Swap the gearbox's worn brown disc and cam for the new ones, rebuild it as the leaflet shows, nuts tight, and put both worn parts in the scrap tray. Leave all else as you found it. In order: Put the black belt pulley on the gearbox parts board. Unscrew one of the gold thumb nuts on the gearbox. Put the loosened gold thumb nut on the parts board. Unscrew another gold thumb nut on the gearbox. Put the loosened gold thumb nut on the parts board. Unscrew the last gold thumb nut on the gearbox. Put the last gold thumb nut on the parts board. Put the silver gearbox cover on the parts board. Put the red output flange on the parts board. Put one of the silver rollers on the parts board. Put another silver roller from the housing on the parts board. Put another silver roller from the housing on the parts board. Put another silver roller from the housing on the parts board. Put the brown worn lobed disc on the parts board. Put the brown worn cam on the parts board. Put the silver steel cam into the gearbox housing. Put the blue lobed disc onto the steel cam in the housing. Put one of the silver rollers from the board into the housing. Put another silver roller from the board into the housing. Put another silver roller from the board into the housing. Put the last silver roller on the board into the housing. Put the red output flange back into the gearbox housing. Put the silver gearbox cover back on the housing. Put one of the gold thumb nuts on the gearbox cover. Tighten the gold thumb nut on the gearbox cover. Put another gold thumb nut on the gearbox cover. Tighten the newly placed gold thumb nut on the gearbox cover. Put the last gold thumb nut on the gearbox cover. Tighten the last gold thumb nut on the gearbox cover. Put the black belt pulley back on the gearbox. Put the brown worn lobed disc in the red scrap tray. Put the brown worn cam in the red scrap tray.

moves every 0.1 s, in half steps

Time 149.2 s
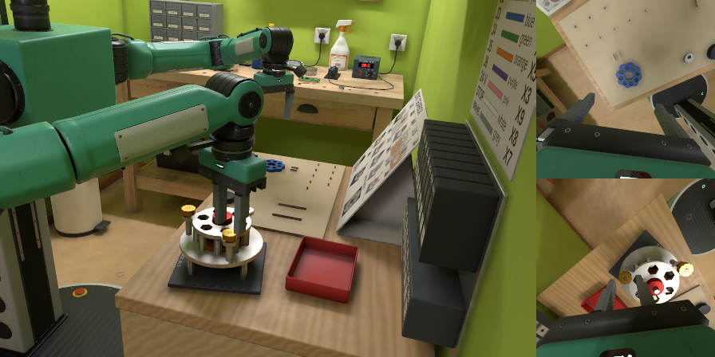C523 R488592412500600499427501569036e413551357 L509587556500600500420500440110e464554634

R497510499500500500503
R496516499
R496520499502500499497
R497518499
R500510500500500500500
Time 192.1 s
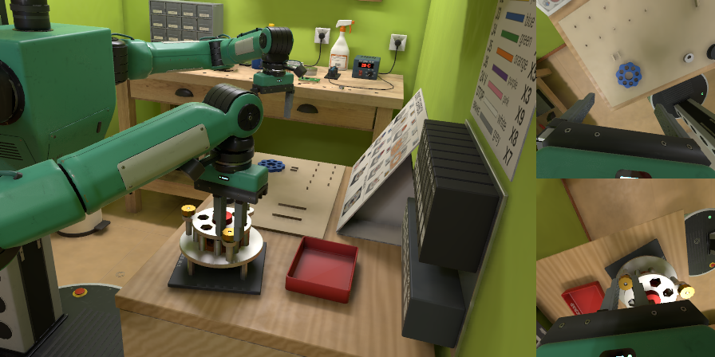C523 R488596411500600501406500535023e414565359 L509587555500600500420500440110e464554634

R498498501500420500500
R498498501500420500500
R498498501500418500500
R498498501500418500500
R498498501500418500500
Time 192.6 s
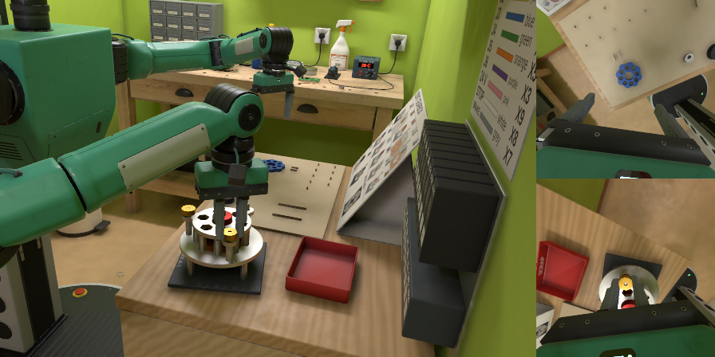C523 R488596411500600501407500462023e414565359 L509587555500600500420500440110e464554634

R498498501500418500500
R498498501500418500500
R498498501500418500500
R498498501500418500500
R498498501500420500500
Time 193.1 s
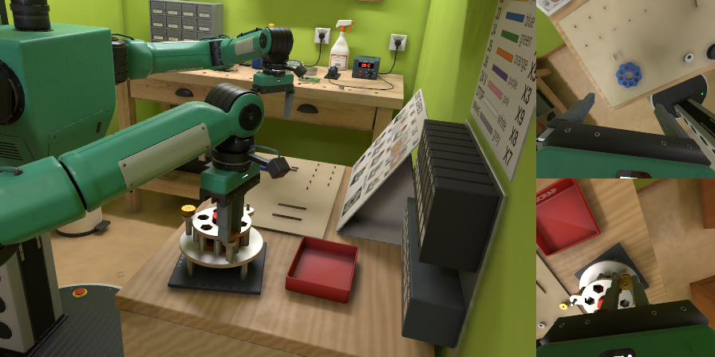C523 R488596411499600500458500409023e415564359 L509587555500600500420500440110e464554634

R498498501500420500500
R498498501500418500500
R498498501500430500500
R498498501500462500500
R498498501500488500500
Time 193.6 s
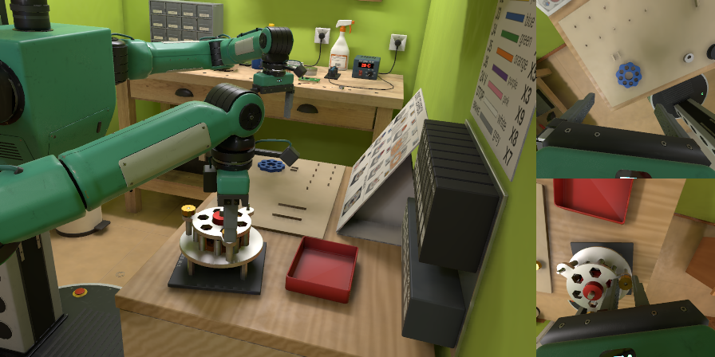C523 R488596411499600500511500401023e415564359 L509587555500600500420500440110e464554634

hold
hold
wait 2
R498496501e502490499
hold
Re502488499
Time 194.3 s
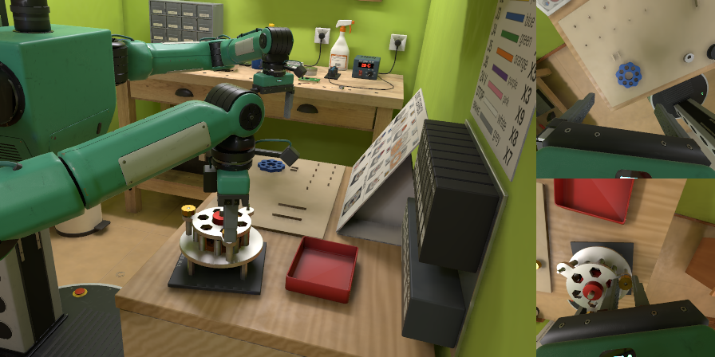C523 R488596411499600500511500401023e414562358 L509587555499600500420500440110e464555634

R498498501e503504503
hold
hold
hold
hold
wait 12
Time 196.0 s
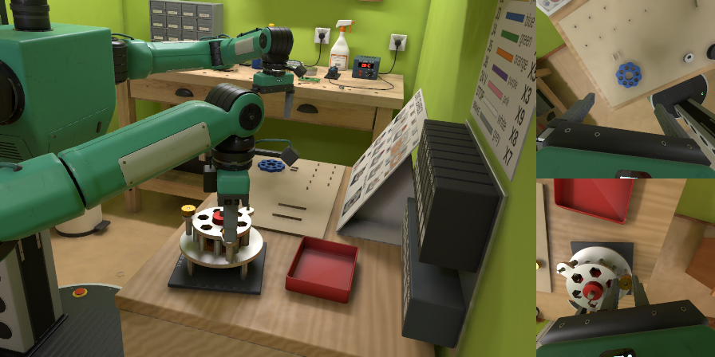C523 R488596411499600500511500401023e414563359 L509587555500600500420500440110e464554634

R498498501500500500516
hold
hold
hold
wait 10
R497498499500514500500
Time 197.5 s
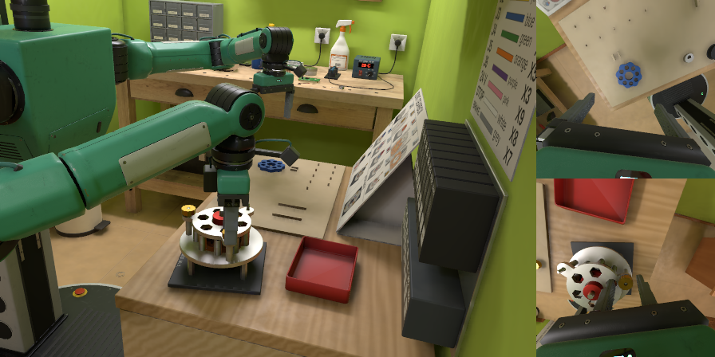C523 R488596411499600500510500401039e415563359 L509587556500600500420500440110e464554634

R497498499500538500500
R498498501500556500500
R498498501500564500500
R498498501500564500500
R497498499500562500500
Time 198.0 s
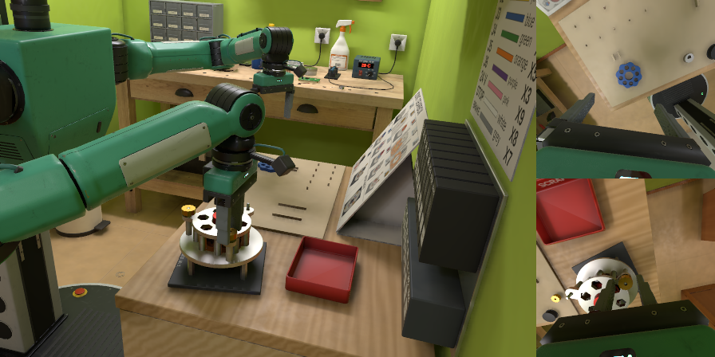C523 R488596411499600500459500409039e415563359 L509587556500600500420500440110e464554634

R498498501499562498500
R498498501499564498500
R498500501500564500500
R498500501500564500500
R498500501500562500500
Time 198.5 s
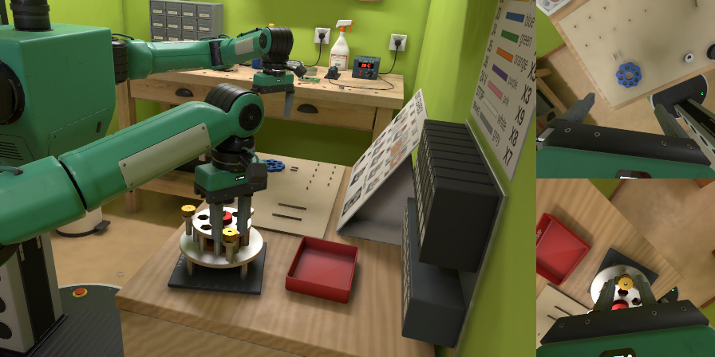C523 R488596411500600500416500446039e415564359 L509587556500600500420500440110e464554634

R498498501502562499500
R498498501502564499500
R497498499500564500500
R498498501500562500500
R498498501500562500500
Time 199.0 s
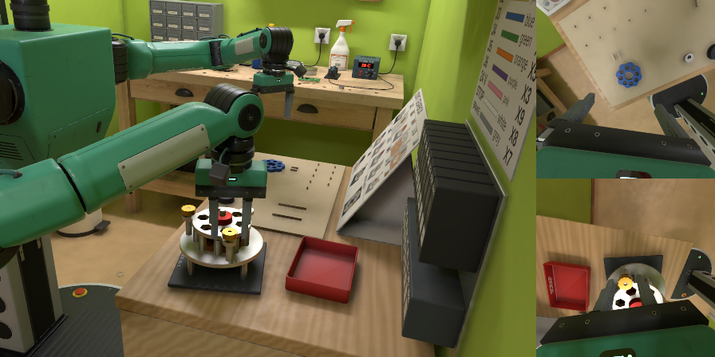C523 R488596412500600501400500501039e414565359 L509587556500600500420500440110e464554634

R498498501500564500500
R497498499500564500500
R497498499500562500500
R498498501500562500500
R498498501499564498500
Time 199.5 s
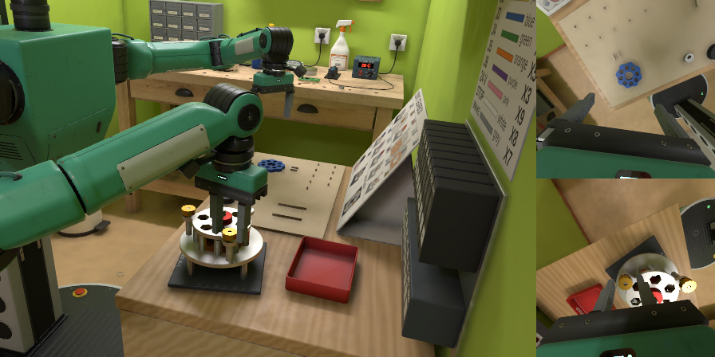C523 R488596411500600501417500556039e414566359 L509587556500600500420500440110e464554634

R498498501499564498500
R498498501500562500500
R500500500500562500500
R499500498500564500500
R497498499500564500500
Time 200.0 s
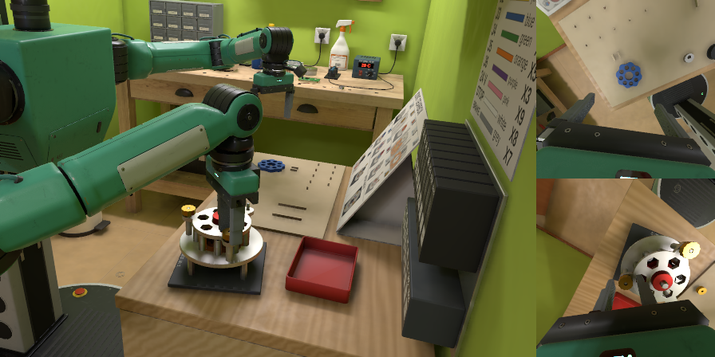C523 R488597411501600500456500590039e414567359 L509587556500600500420500440110e464554634

R496498501500562500500
R498498501500548500500
R498498501500524500500
hold
hold
hold
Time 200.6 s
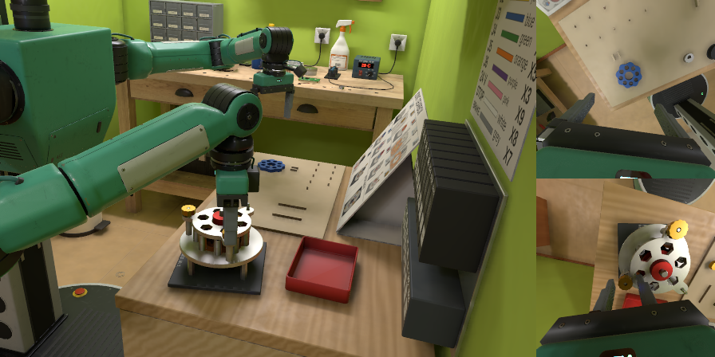C523 R488596411501600500489500599039e415567359 L509587556500600500420500440110e464554634

R499498498
hold
hold
hold
R498498501500500500496
hold
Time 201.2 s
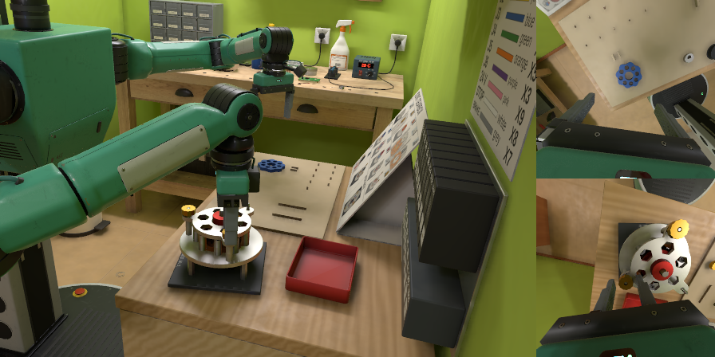C523 R488596411501600500489500599035e415567359 L509587556500600500420500440110e464554634

R498498501500500500496
hold
R498498501500500500496
hold
R497498499500500500496
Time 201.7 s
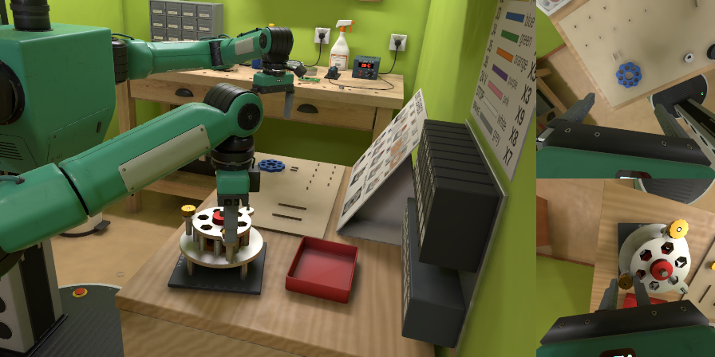C523 R488596411501600500489500599027e415567359 L509587556500600500420500440110e464554634

hold
R497498499500500500496
hold
R497498499500500500496
hold
R498498501500500500505
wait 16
R498498501500482500500
R498498501500452500500
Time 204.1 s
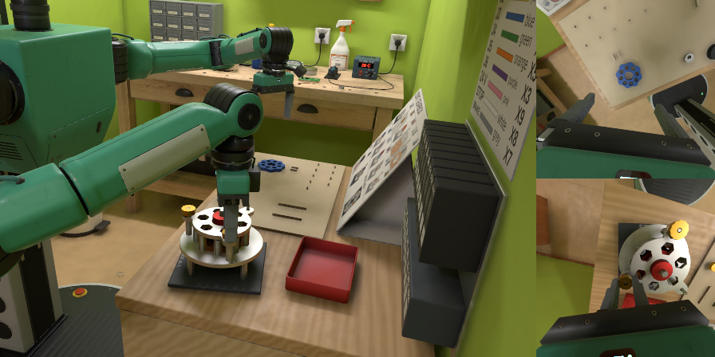C523 R488596411501600500484500599023e415567359 L509587556500600500420500440110e464554634

R498498501500428500500
R498498501500420500500
R498498501500418500500
R496498501500418500500
R496498501500418500500
